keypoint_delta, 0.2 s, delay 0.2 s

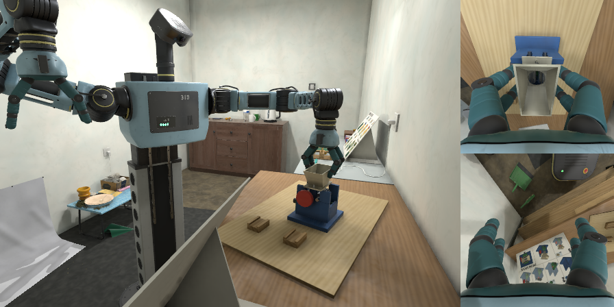R -380 60 556, 0 100 0, 79 0 61, 112, tips 19 -66 131, 19 66 131, -19 66 131, -19 -66 131. L 289 251 793, 0 100 1, 78 0 -63, 49, tips 18 32 131, 19 -33 131, -19 -34 131, -19 31 131. Base. Camera 416, 0 24 97, 100 0 0

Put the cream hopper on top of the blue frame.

R500500500 L501503501487500508510500490t500489498i500519496m500518496r500482496 B500500500
